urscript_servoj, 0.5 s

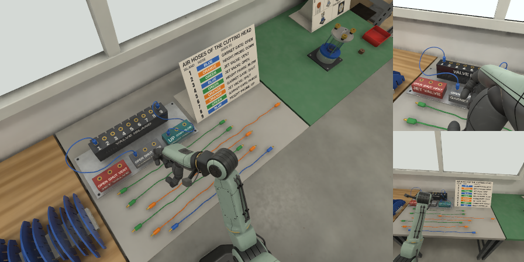R joints 4 20 117 28 -97 16, 635 103 146, 0 49 -87, 100 6 3, 31, tips 22 21 131, 22 91 132, 8 53 90, -13 48 79. Torso joints 614. Base. Camera 384 187 948, 36 -30 -88, -52 -85 7
servoj([0.0755, 0.3506, 2.0420, 0.4915, -1.6853, 0.2779])
rq_move(186)
set_thumb([0.022, 0.021, 0.131])
set_index([0.022, 0.091, 0.132])
set_middle([0.008, 0.053, 0.090])
set_ring([-0.013, 0.048, 0.079])
set_torso([0.614])
set_base([0.000, 0.000, 0.0000])

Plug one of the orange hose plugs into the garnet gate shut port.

servoj([0.2662, 0.3177, 1.8947, 0.5493, -1.6267, 0.0553])
set_thumb([0.022, 0.022, 0.131])
set_middle([0.008, 0.052, 0.089])
set_base([0.000, 0.000, 0.0001])
